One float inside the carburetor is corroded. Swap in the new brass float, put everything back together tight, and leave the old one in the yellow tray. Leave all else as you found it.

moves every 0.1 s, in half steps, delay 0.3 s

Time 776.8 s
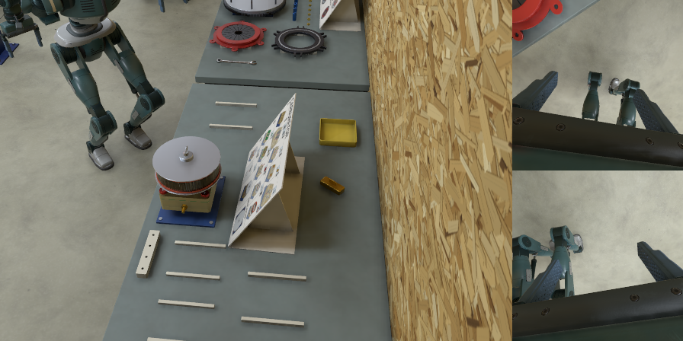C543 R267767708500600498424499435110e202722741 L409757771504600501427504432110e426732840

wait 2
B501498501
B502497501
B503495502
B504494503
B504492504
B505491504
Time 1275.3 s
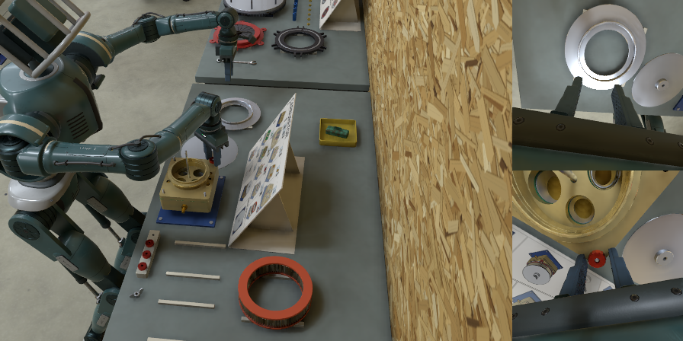C543 R464776553498600500429499570032e427713487 L474768652501599486490486401044e399726675

R500500500500396500500
R500500500500398500500
R500500500500398502500
R500500500500398502500
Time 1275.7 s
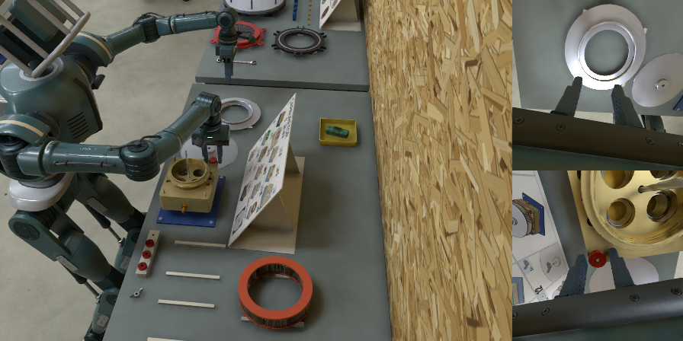C543 R463776553499600498400499499032e427714487 L474768652501599486490486401044e399726675

R500500500500398500500
R500500500500398500500
R500500500500398500500
R500500500500398500500
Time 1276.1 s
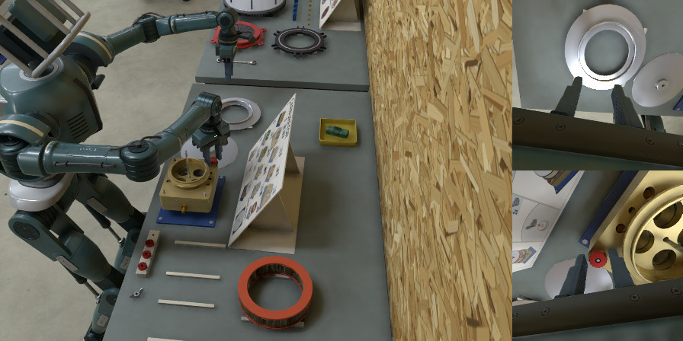C543 R463775553500600498430498429032e427714487 L474768652501599486490486401044e399726675

R500500500500396500500
R500502500500400500500
R500502500500410500500
R500500500500422500500
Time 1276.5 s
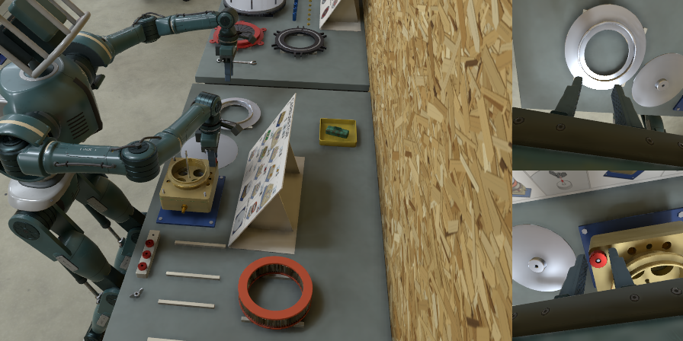C543 R462775552501600499501499400032e427714487 L474768652501599486490486401044e399726675

R500500500500444500500
R500500500500466500500
R500500500500484500500
hold
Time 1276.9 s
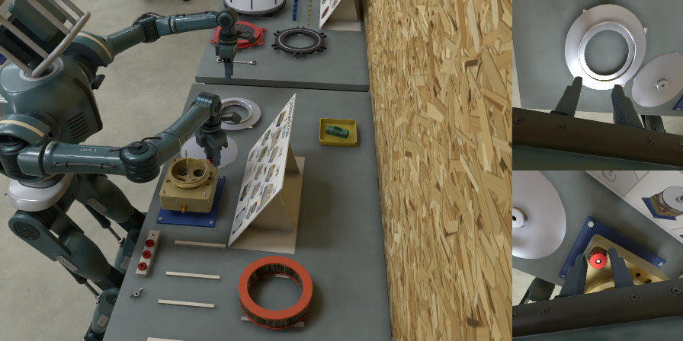C543 R462776552502600500561499421032e427715486 L474768652501599486490486401044e399726675

hold
R500500500500500500468
hold
hold
hold
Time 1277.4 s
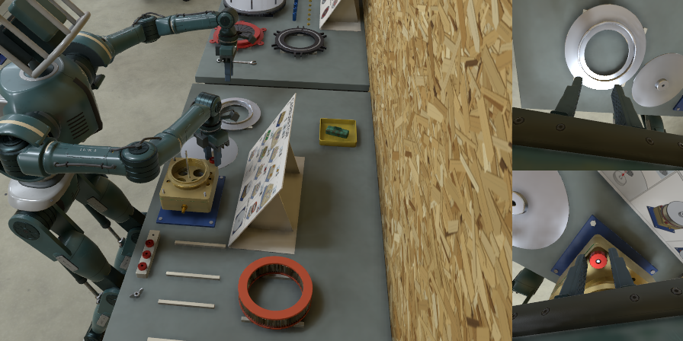C543 R462776552502600500569499428032e427715486 L474768652501599486490486401044e399726675

R500500500500502500500
R500500500500512500500
R500500500500526500500
R500500500500546500500
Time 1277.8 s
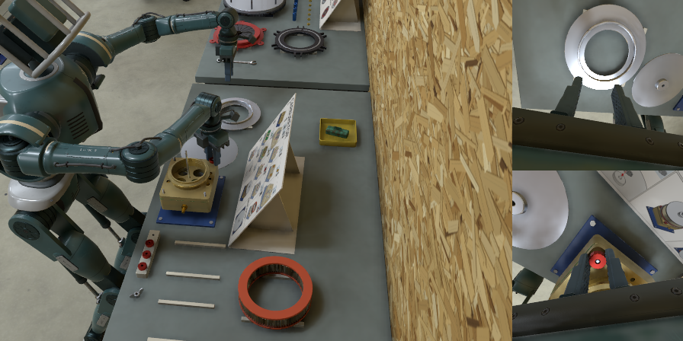C543 R463776552502600500569499428023e427715486 L474768652501599486490486401044e399726675

R500500500500568500500
R498500500500586500500
R498500500500596500500
R498500500500602500500
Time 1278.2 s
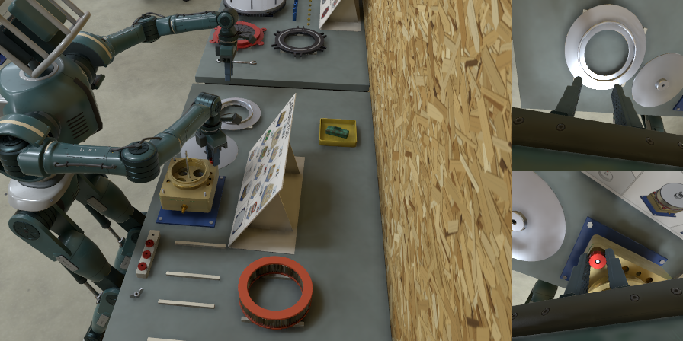C543 R462776552502600500547499412023e427715486 L474768652501599486490486401044e399726675

R498500502500602500500
R498500502500602500500
R498500502500604500500
R498500502500602500500
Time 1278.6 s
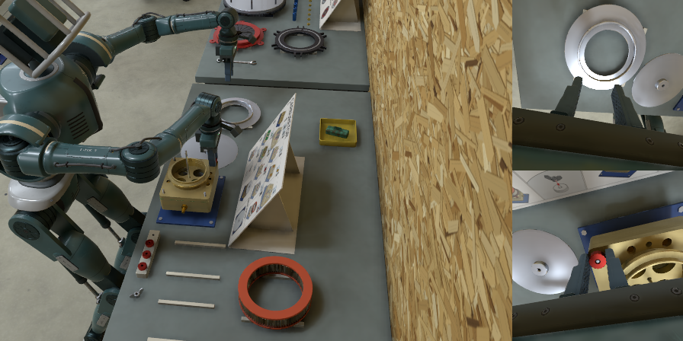C543 R462776552501600499475499403023e427715486 L474768652501599486490486401044e399726675

R498500502500602500500
R498500502500602500500
R498500502500602500500
R500498502500602500500e500492500
